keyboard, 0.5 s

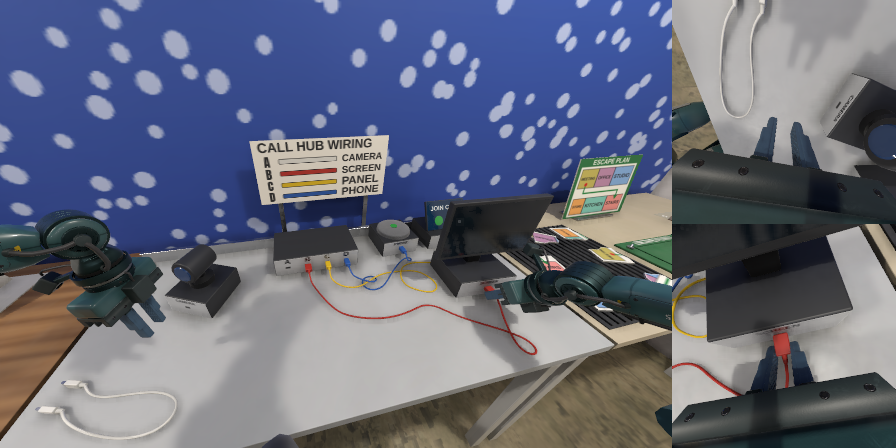R 417 468 400, -10 81 57, 99 0 17, 19. L -352 387 261, 9 100 0, 6 0 100, 21. Base. Camera 502, 0 53 85, 100 0 0

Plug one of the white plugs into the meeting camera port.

R> r4 s3 z11
